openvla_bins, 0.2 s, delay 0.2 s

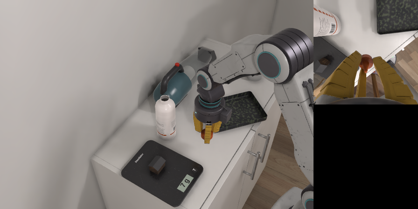R 159 92 1117, 5 69 72, 91 -33 25, 34. Camera 1768, -5 -69 -72

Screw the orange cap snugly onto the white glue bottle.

104 104 114 127 124 122 10
